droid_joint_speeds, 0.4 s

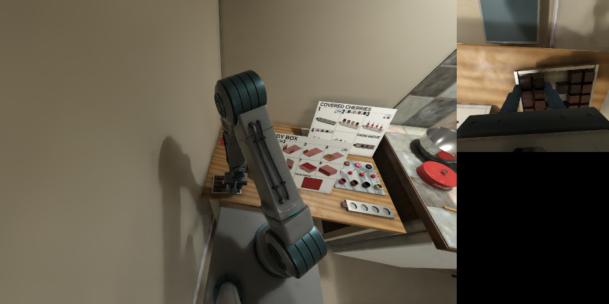R joints -38 44 -6 137 -73 -4 -79, 331 170 38, 0 0 -100, -10 99 0, 45. Torso joints 614. Base. Head 8 54. Camera -4 160 816, 58 8 -81, 14 -99 0

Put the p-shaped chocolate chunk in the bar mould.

[-0.05, 0.04, -0.07, -0.02, 0.03, -0.06, -0.03, 0.63, 0.000, 0.000, 0.000, 0.000, 0.00, 0.00]
